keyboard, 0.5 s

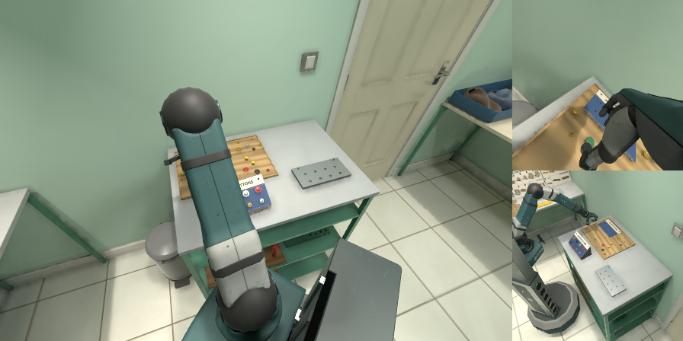R -275 667 668, 0 100 0, -41 0 91, 35, tips 16 10 117, 16 76 108, 6 44 74. Base. Head -60 46. Camera 748, 0 72 70, 100 0 0

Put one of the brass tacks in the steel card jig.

> d6 f19 s2 x26 thumb 2 16 -3 index 1 -11 0
